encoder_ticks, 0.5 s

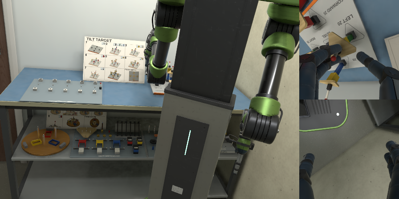R joints 0 -47 123 0 -104 0, 129 -220 758, 21 0 -98, 98 0 21, 126, tips 0 -75 146, 12 74 147, -12 74 147. L joints 24 21 100 -15 -103 -121, 558 406 970, 13 -34 -93, 11 94 -32, 27, tips 0 22 145, 12 -22 147, -12 -22 147. Torso joints 653. Base. Camera -1010 -96 1509, 86 28 -42, 36 -93 12
2046,1509,3446,2048,869,2048,126,0,-75,146,12,74,147,-12,74,147,2318,2285,3188,1881,878,670,27,0,22,145,12,-22,147,-12,-22,147,653,0,0,2048

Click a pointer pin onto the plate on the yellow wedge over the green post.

2047,1509,3446,2048,869,2047,126,0,-75,146,12,74,147,-12,74,147,2330,2278,3203,1913,871,674,29,0,22,145,12,-23,148,-12,-23,147,653,0,0,2048
